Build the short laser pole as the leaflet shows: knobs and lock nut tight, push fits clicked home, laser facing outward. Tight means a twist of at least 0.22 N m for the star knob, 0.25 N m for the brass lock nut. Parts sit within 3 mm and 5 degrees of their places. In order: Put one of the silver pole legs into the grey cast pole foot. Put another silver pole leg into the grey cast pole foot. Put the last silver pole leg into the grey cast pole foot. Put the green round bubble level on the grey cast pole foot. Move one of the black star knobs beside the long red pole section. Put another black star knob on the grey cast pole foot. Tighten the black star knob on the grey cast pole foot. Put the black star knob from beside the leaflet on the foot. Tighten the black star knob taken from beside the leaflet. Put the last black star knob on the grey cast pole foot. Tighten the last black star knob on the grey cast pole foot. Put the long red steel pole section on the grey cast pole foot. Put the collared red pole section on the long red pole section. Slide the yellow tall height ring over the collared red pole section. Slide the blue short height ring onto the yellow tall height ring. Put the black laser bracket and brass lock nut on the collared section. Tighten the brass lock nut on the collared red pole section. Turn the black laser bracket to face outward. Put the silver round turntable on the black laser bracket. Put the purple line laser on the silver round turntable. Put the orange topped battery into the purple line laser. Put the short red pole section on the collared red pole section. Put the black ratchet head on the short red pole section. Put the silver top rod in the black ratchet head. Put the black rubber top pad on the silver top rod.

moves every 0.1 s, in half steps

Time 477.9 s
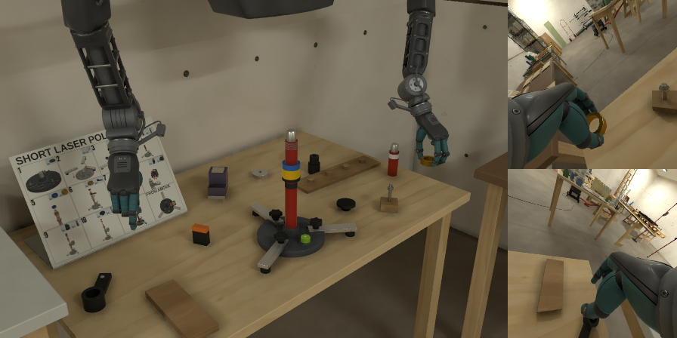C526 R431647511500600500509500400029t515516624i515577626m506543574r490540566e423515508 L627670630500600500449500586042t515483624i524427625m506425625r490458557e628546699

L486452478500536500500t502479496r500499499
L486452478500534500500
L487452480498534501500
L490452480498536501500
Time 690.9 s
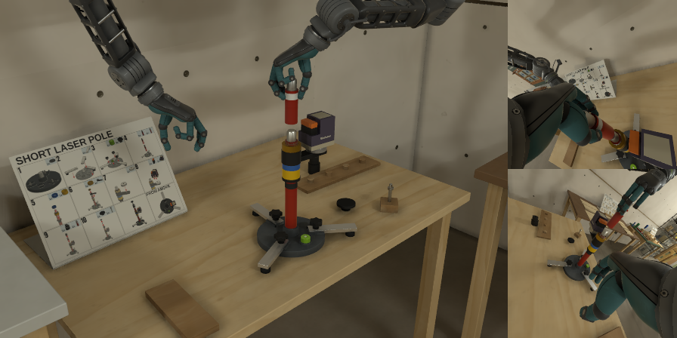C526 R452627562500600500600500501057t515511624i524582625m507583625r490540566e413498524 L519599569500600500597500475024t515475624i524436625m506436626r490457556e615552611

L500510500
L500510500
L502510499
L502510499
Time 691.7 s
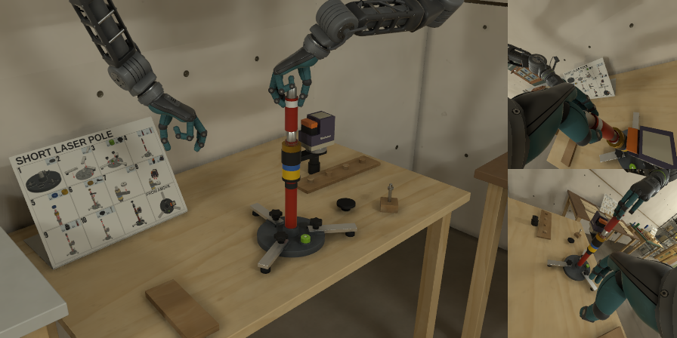C526 R452627562500600500600500501057t515511624i524582625m507583625r490540566e413498524 L519603569500600500597500475024t515475624i524436625m506436626r490457556e614553612

L500510500
L500510500
L500510500
L500510500
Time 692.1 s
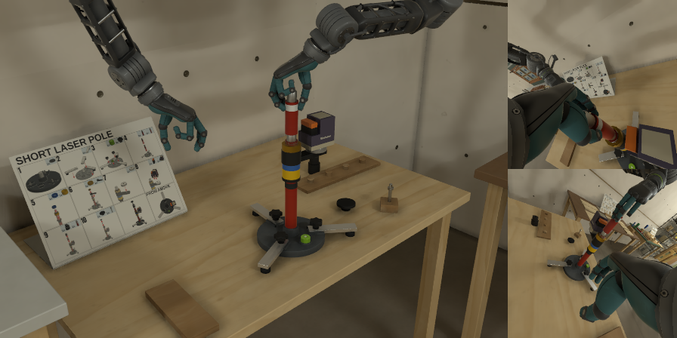C526 R452627562500600500600500501057t515511624i524582625m507583625r490540566e413498524 L519606569500600500597500475024t515475624i524436625m506436626r490457556e614554612

L500510500
L500510500
L499510498
L499510498
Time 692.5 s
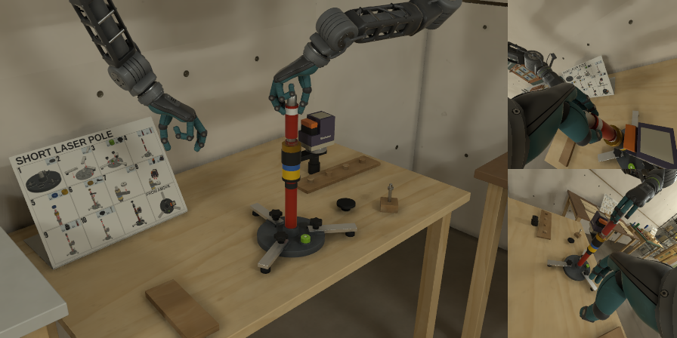C526 R452627562500600500600500501057t515511624i524582625m507583625r490540566e413498524 L519608569500600500597500475024t515475624i524436625m506436626r490457556e613555612

L498510501
L498510501
L498508501t502480494i498511496m501509497
hold
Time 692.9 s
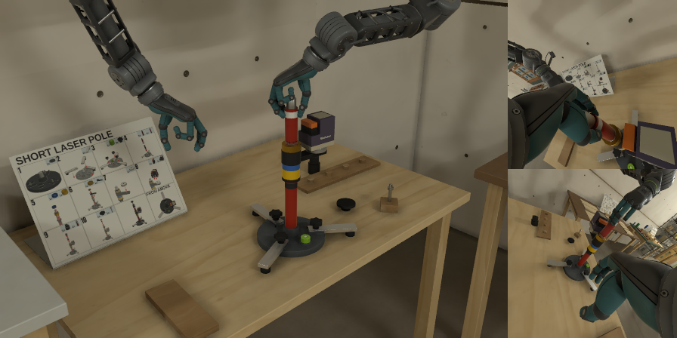C526 R452627562500600500600500501057t515511624i524582625m507583625r490540566e413498524 L519610569500600500597500475024t515475624i524437625m506436626r490457556e613555613

hold
hold
L500504500
L502506499
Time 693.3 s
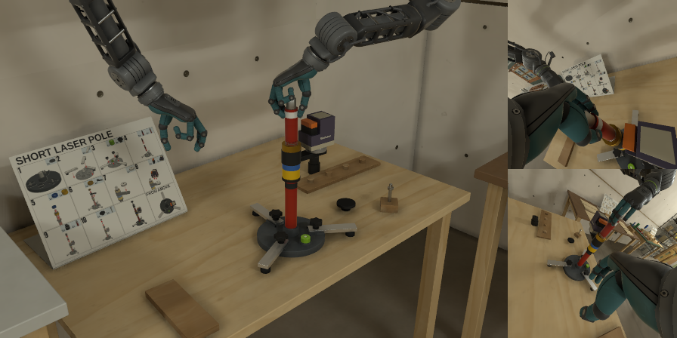C526 R452627562500600500600500501057t515511624i524582625m507583625r490540566e413498524 L519610569500600500597500475024t516475624i524437625m507436626r490457556e613555613

hold
L500508500
L500508500
hold
L503508501
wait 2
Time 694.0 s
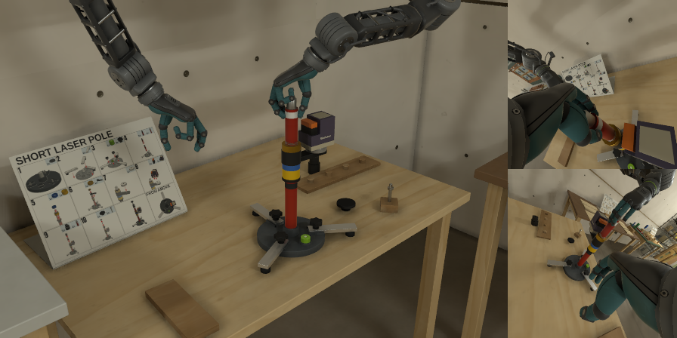C526 R452627562500600500600500501057t515511624i524582625m507583625r490540566e413498524 L519610569500600500597500475024t516475624i524437625m507436626r490457556e613555613

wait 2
L500504500
L502502499
L502502499
L502500499e502494496
L500498500
hold
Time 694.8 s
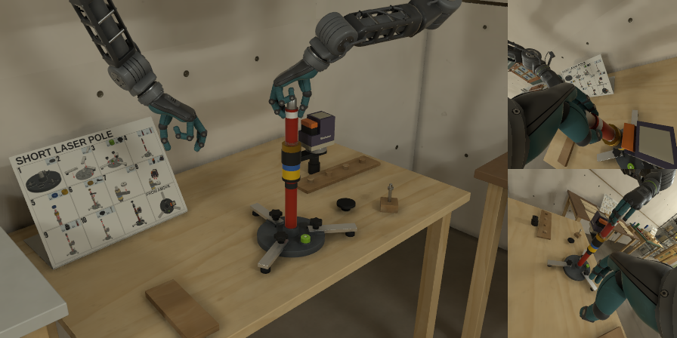C526 R452627562500600500600500501057t515511624i524582625m507583625r490540566e413498524 L519610569500600500597500475024t516475624i524436625m507436626r490457556e613555612

L499498498
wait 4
L500496500
hold
L499496498
hold
hold
L500500500
hold
Lt502479494i498510497
hold
Lt502482495i498508497m499508497
Lt501493499i499504499m500504499
Lt500501500i500499500m500499500
Lt500503500i500497500m500497500
Lt500504500i500496500m500495500
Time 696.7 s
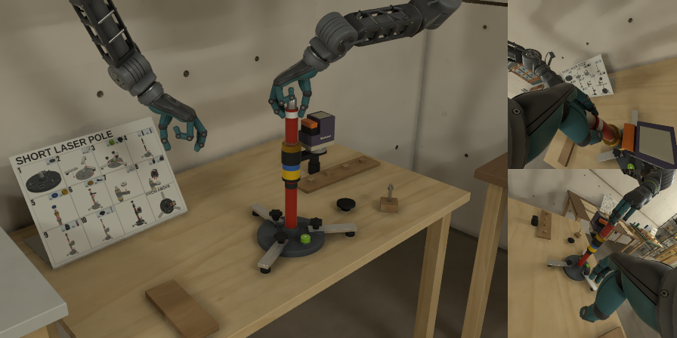C526 R452627562500600500600500501057t515511624i524582625m507583625r490540566e413498524 L519610569500600500597500475028t516477624i524434625m507434626r490457556e613555613

Lt500513500i500484500m500484499r500501504
Li500484500m500484499r500502506
Lt499507500i500489500m500489500r500502507
Lm500497500r500501505
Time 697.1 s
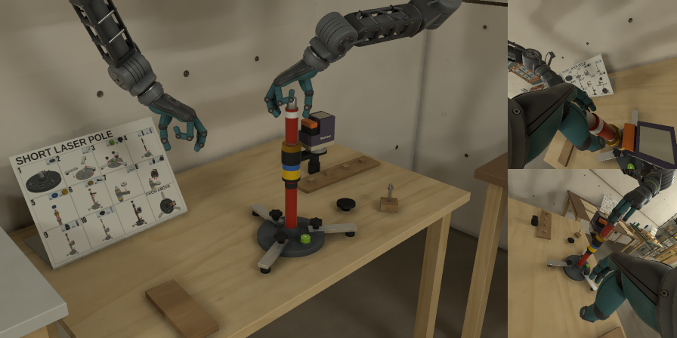C526 R452627562500600500600500501057t515511624i524582625m507583625r490540566e413498524 L519610569500600500597500475056t516489624i524418625m507418625r490459562e613555612

Lr500500504
hold
hold
hold
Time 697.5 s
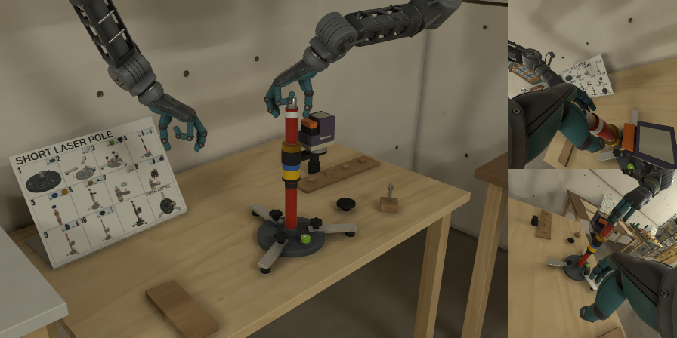C526 R452627562500600500600500501057t515511624i524582625m507583625r490540566e413498524 L519610569500600500597500475056t515489624i524418626m507417625r490459565e613555613

L500476500
L501448502
L505426511500498500500
L508422528
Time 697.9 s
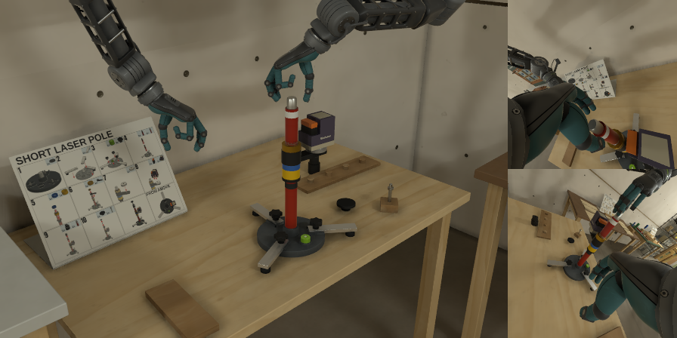C526 R452627562500600500600500501057t515511624i524582625m507583625r490540566e413498524 L520598571500600500597500475056t515489624i524418626m507417625r490459566e616552612

L513454558
L519492583
L521518595
L520530593
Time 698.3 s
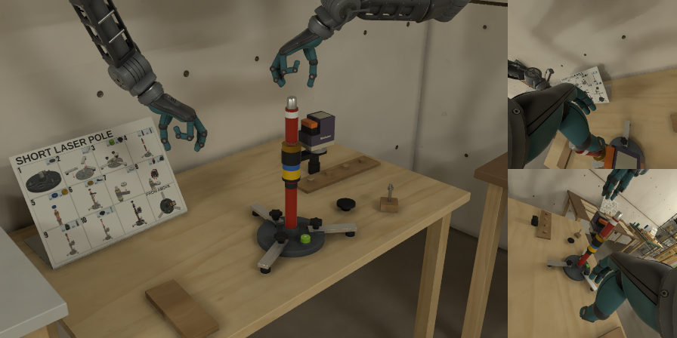C526 R452627562500600500600500501057t515511624i524582625m507583625r490540566e413498524 L524597589500600500597500476056t515489624i524418626m507417625r490459566e624552621

L519538592
L523546590
L524554584
L524558580
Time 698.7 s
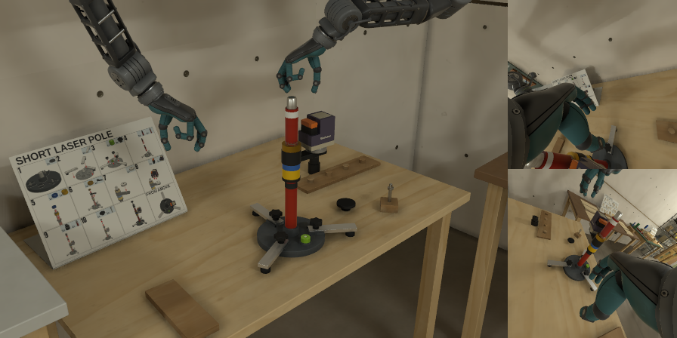C526 R452627562500600500600500501057t515511624i524582625m507583625r490540566e413498524 L529607608500600500597500476056t515489624i524418626m507417625r490459566e630553638

L521558579500498500500
L521558579
L522556581
L526556580
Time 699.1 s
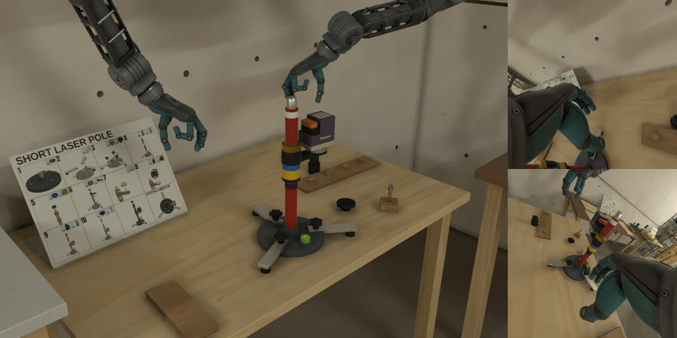C526 R452627562500600500600500501057t515511624i524582625m507583625r490540566e413498524 L533620625500600500597500477056t515489624i524418626m507417625r490459566e633552655

L525558578
L523560575500498500500
L521564572
L520568570
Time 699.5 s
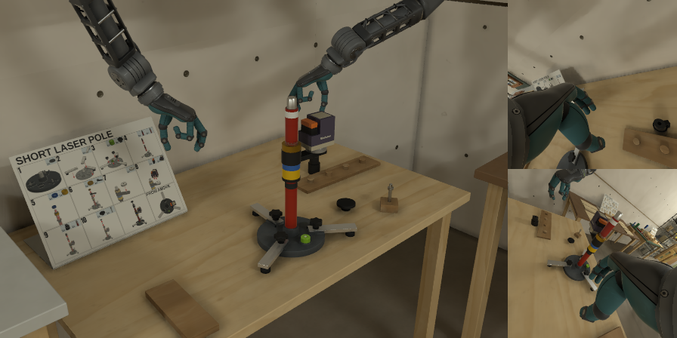C526 R452627562500600500600500501057t515511624i524582625m507583625r490540566e413498524 L538634642500600500597500478056t515489624i524418626m507417625r490459566e634549668

L521570567
L520570566
L515572566500498500500
L514574564
